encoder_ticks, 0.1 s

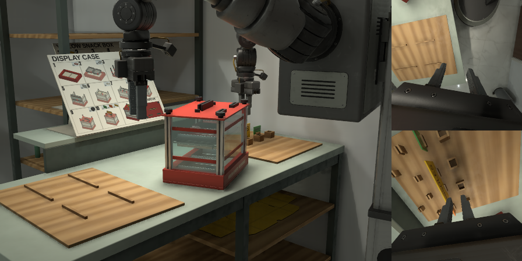R joints 104 56 -122 88 -70 9 49, 516 -493 137, 0 0 -100, -95 30 0, 20. L joints 128 49 -119 133 -74 18 -136, 401 318 275, 0 0 -100, -80 60 0, 49. Torso joints 807. Base. Camera -218 1101 454, 50 -84 -22, -86 -51 0
3236,2685,661,3045,1247,2150,2600,20,3505,2605,697,3564,1203,2255,503,49,807,0,0,2048

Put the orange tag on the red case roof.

3205,2631,671,3015,1266,2153,2600,20,3505,2604,697,3564,1203,2255,503,49,807,0,0,2048
